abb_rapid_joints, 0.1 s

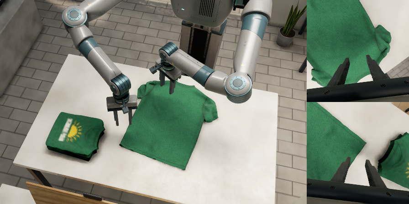R joints 83 32 -105 95 78 -69 37, 644 -159 107, 10 3 -99, 49 -87 3, 48. L joints 75 10 -101 120 70 -87 87, 386 -40 113, 0 1 -100, -43 -90 -1, 55. Torso joints 809. Base. Camera 1282 241 1405, -51 -20 -84, -37 93 0
T_ROB_R: MoveAbsJ [83.4,31.9,-104.6,94.6,77.6,-68.8,37.1], vmax, fine, tool0;
T_ROB_R: g_MoveTo 48.3;
T_ROB_L: MoveAbsJ [74.7,9.8,-100.7,120.2,70.2,-86.8,87.0], vmax, fine, tool0;
T_ROB_L: g_MoveTo 54.7;
Set_torso [808.9];
Set_base [0.0,0.0,0.0];

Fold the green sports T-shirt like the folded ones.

T_ROB_R: MoveAbsJ [82.0,30.1,-103.8,90.4,76.7,-68.7,45.2], vmax, fine, tool0;
T_ROB_L: MoveAbsJ [72.4,3.7,-99.9,114.7,69.2,-87.7,98.5], vmax, fine, tool0;
Set_base [0.1,0.0,0.0];
